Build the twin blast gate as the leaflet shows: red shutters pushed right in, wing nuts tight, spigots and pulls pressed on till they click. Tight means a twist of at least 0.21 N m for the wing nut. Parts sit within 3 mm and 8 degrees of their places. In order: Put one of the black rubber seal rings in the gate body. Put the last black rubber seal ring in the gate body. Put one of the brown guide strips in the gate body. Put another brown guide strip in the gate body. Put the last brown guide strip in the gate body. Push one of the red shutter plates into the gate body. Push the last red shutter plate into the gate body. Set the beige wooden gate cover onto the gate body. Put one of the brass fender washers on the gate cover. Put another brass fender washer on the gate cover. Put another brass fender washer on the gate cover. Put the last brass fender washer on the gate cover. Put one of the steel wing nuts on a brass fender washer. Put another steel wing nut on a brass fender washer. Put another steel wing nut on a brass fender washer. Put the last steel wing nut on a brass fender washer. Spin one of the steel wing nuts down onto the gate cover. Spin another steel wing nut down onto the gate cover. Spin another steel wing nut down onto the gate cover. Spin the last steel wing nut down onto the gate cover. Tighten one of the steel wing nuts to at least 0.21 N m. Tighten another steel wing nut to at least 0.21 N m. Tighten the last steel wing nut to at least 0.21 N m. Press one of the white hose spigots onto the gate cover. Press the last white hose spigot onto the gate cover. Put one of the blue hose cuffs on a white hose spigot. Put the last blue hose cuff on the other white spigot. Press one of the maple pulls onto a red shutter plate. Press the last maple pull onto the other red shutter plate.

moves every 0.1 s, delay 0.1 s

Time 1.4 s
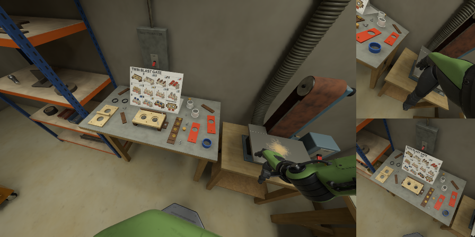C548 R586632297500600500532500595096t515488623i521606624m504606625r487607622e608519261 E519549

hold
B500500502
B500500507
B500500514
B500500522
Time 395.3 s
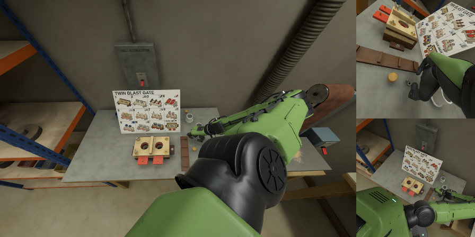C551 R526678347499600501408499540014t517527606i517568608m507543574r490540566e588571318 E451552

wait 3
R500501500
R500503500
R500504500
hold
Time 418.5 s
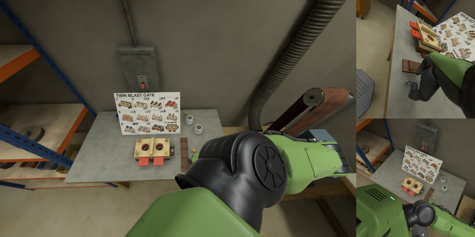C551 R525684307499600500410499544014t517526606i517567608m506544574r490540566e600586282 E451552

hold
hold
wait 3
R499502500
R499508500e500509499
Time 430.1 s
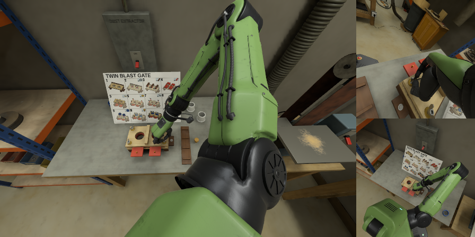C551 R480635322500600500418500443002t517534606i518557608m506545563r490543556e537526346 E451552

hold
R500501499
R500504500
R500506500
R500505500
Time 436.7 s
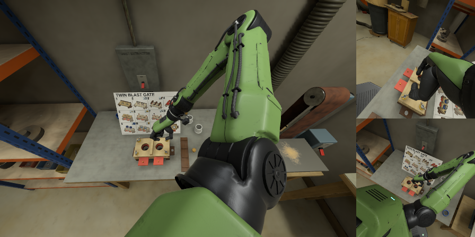C551 R479635322502597475401499488013t517527607i518567607m506544574r490540566e546532346 E451552

hold
R500500500
hold
hold
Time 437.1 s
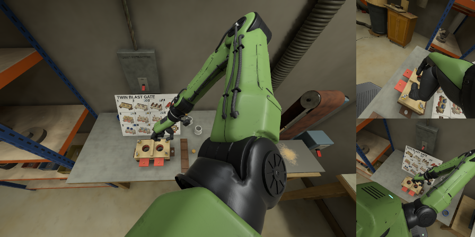C551 R480636322502597475401500488013t517527607i518567607m506544574r490540566e546533346 E451552

Ri500501501
Rt505502501i499505503m500500502
Rt527516502i499522509m499501518r500499509
Rt544535494i501548506m497533547r498511537
Rt544551480i504562493m497586541r494555553
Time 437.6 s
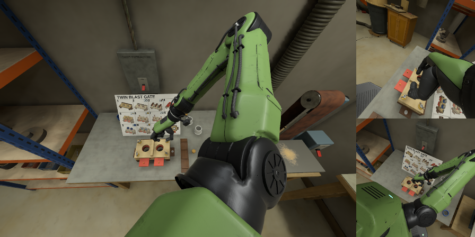C551 R480636322502597475401500488014t525530609i517574612m506543579r490540567e546533346 E451552

Rt521557469i510553481m499605508r493598527
Rt495548470m501579481r495589499
Rt489528481i506508493m501525486r498551480
Rt490510493i500495505m500502498r500514489
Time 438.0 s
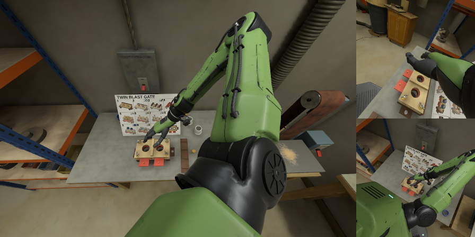C551 R480636322502597475401500488036t568592581i525640601m504645610r483626613e546532346 E451552

Rt497492506i493472521m499472516r500496503
Rt493476513i491442528m500429512r502450518
Rt483463513i493421519m502404479r506409496
Rt470455502i497435506m503425453r507413459
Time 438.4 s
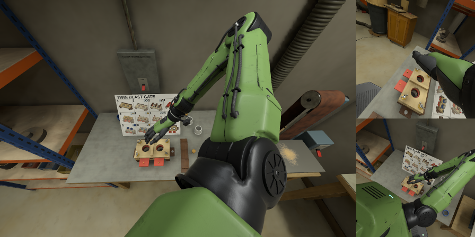C551 R480636322502597475401500488008t556594582i520615619m503618623r483627612e546532346 E451552

Rt472464494i500464498m503467455r504450448
Rt481477495i500489498r501489468
Rt491490497i500497499m500499494r501499492
Rt496498498i501496499r500500496
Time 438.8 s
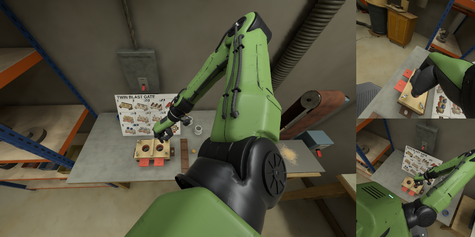C551 R480636322502597475401499488000t526547583i516553626m506544576r490540570e546533346 E451552

R501502499500501500500t498498498i501496499
R503505499500504501500
R505509500501507503500t499499499
R508513500501509505500
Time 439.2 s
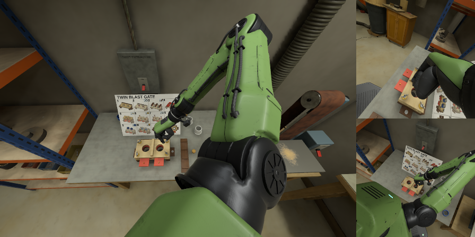C551 R481637322501597475400499491000t522544581i517549625m506543575r490540566e548534346 E451552

R511515499502512505500
R512517498502514505500
R511516497503514504500
R511515497503514504500
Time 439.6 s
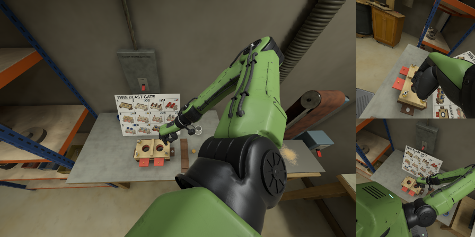C551 R484644322490597478401492508000t521544580i517548625m506543575r490540566e563547341 E451552

R510514498503514503500
R510513498503514503500
R508511498503514503500
R506510498503514503500
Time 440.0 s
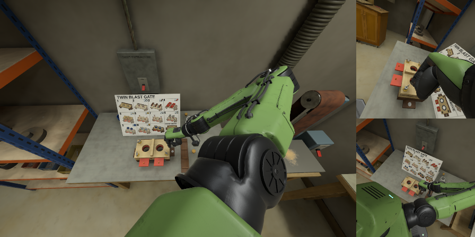C551 R489650322481597485405486527000t521544580i517548625m506543575r490540566e579562330 E451552

R504508498504513502500
R502508499504512502500
R501508499504511502500
R499507498503511502500
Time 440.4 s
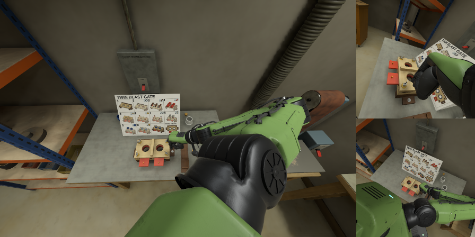C551 R491653321475597495413480545000t521544580i517548625m506543575r490540566e589578313 E451552

R497507498503511502500
R495506499504511502500
R493507499504510501500
R491507498503509501500
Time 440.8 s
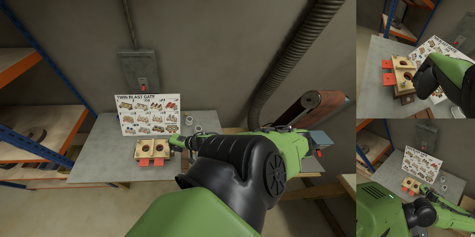C551 R490657321472596504422475557000t521544580i517548625m506543575r490540566e592594294 E451552

R489508498503508501500
R487508498502508500500
R486509497501507500500
R486509497501505499500
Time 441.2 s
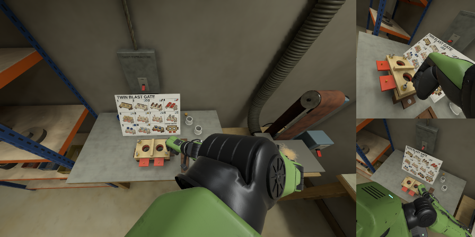C551 R485660321472595511430472566000t521544580i517548625m506543575r490540566e585610275 E451552

R488509497500504499500
R491507497499503499500
R494504498
hold
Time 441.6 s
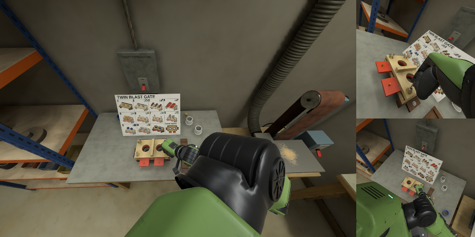C551 R480663320474596513434473570000t521544580i517548625m506543575r490540566e575620263 E451552

hold
R500501500
R500505500
R500510500
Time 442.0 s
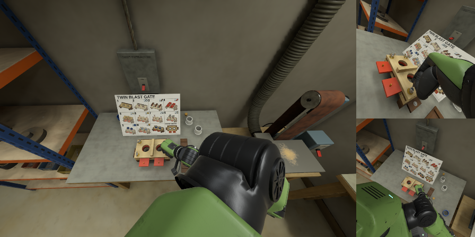C551 R480664319475596513434473570000t521544580i517548625m506543575r490540566e573621261 E451552

R499513499500500500500
R499513499
R499512500
R498509502
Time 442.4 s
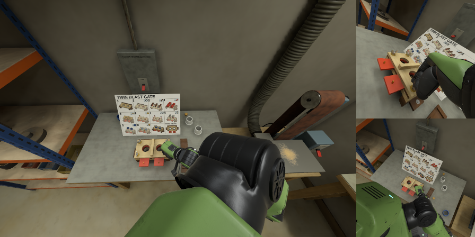C551 R480669319475596513434473570000t521544580i517548625m506543575r490540566e572622259 E451552

R498506502
R498504503500500499500
R498502503
R498500504500500500500
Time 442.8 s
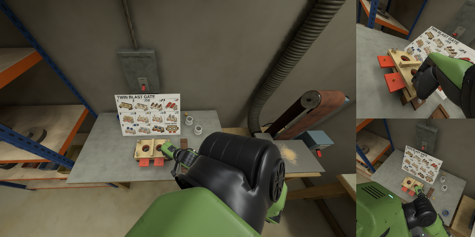C551 R479672320475596514434473570000t521544580i517548625m506543575r490540566e570623258 E451552

R499500506
R500501508501500500500
R502501509
R504500508
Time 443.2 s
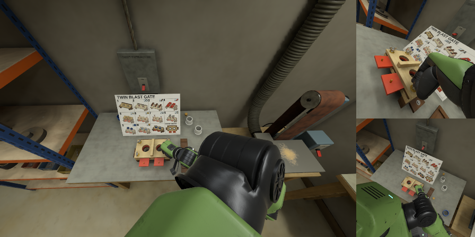C551 R478672323475596515435472570000t521544580i517548625m506543575r490540566e569624261 E451552

R506500507
R507500505
R509501504499500500500i499501500
R509501502
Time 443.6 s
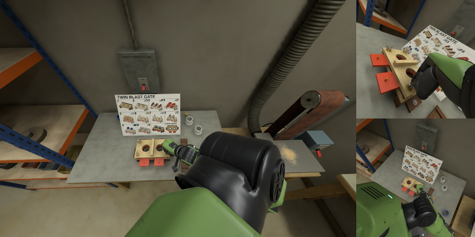C551 R481672325475596515435472570000t521544580i518548625m506543575r490540566e572622265 E451552

R509501500499499500500
R509501497i499501500
R508501496499499500500
R507500495i499502501
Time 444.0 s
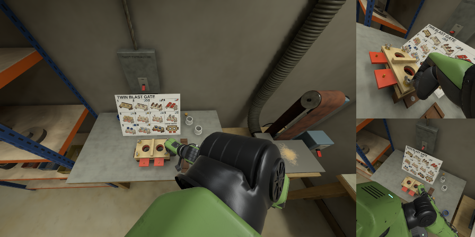C551 R484673325475596514434473570000t521544580i517548624m506543575r490540566e577619267 E451552

R505500493499499500500
R503500491i499500500
R502500492i500498499
R501499493i501495498
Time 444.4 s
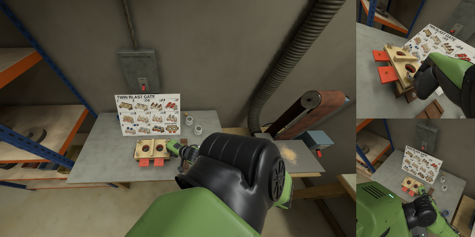C551 R486673323474596512433473570000t521544580i516553626m506543575r490540566e579617266 E451552

hold
Ri500497499
R500500498500500500500i500499500
Ri499500500
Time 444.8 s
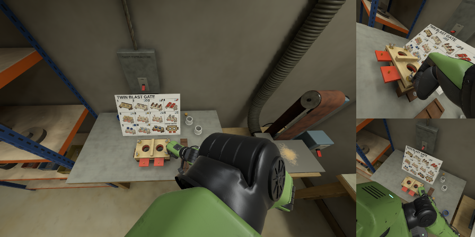C551 R486673321475596512433474569000t521544580i517547624m506543575r490540566e579617265 E451552

Ri500499500
hold
R499499498
R498499496
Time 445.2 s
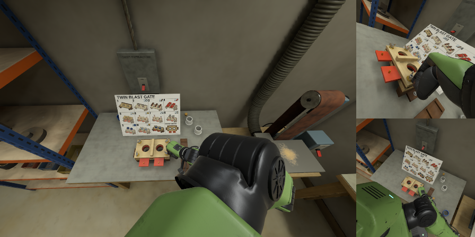C551 R486673321475596512433474569000t521544580i517548624m506543575r490540566e579617265 E451552

R496500493
R494500493
R492499494500501500500
R490499496i500501500
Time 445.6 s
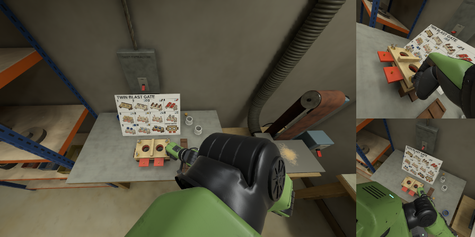C551 R485673319475596512433474570000t521544580i517547624m506543575r490540566e577618262 E451552

R489499499501501500500
R489499501i499502500
R491500503
R493500505501500500500
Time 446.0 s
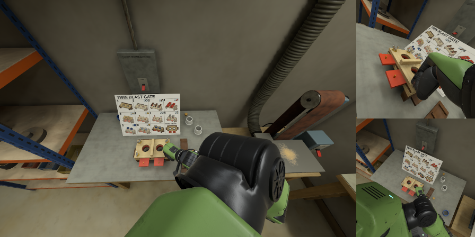C551 R481673319475596513434473570000t521544580i518544623m506543575r490540566e572622258 E451552

R495500508501500500500i499503501
R497500509i499504501
R499501510500501500500i499505501
R501501510
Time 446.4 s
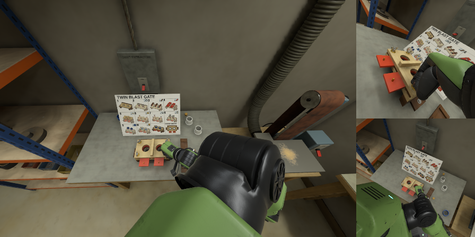C551 R479673321475596514434472570000t521543580i518543623m506543575r490540566e569624260 E451552

R503500509i499506502
R506500508i499506502
R509500507i498507502
R511501505500499500500i498507502
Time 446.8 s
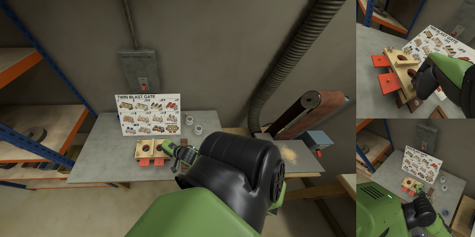C551 R480672325475596515435472571000t521544580i518546624m506543575r490540566e571623264 E451552

R511501502i498508502
R510501499499499500500
R509501497
R509501495499499499500i499502500
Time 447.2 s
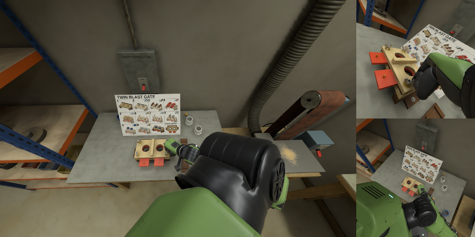C551 R483672325474596514434472570000t521544580i516552626m506543575r490540566e576620267 E451552

R506500493i500500499
R504499491499499500500
R501499490i500498499
R499500490i500498499
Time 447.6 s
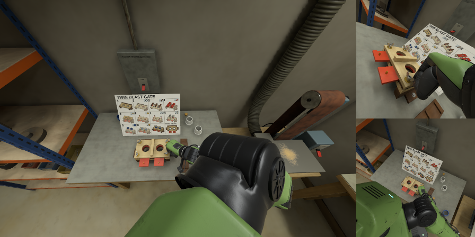C551 R486673323475596512433474570000t521544580i516553626m506543575r490540566e579617266 E451552

R496500490i500498499
R494500491i500499499
R492500493
R491499496501501500500i499503500
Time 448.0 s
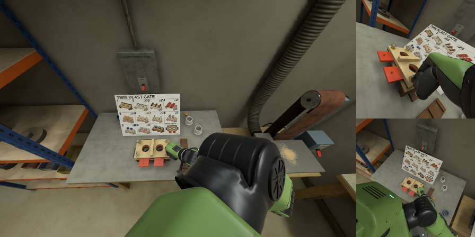C551 R485673319475596512433474570000t521544580i517548624m506543575r490540566e576619261 E451552

R490498499
R490498502i499505501
R490498504i499506501
R491499506501501501500
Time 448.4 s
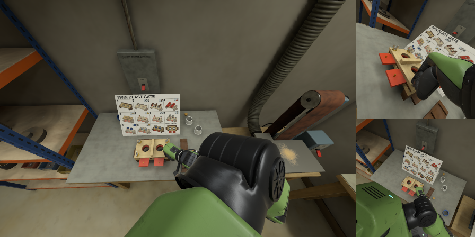C551 R481673319475596513434474570000t521544580i518546624m506543575r490540566e572622258 E451552

R493500507i499507502
R495500508
R498500509i498508502
R501501510501500499500i498509502
